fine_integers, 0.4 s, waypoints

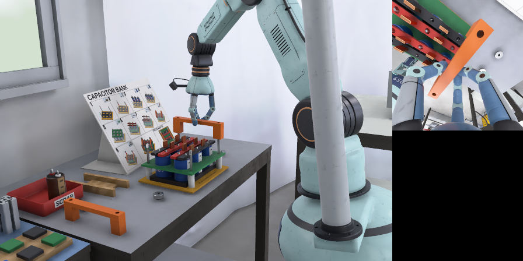R 438 -223 166, 3 6 -100, 6 -100 -6, 15, tips 0 -30 147, 4 5 146, -8 5 144. Base. Camera -218 948 493, 48 -84 -26, -87 -49 -2
43792,-22273,16607,-30788,-919,-414,1477,0,-2990,14678,426,531,14576,-800,503,14389,0,0,0

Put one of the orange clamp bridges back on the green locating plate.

43733,-22246,15827,-30778,-924,-428,3,0,-1777,14296,-477,-544,13795,43,-51,13889,-6,-6,0
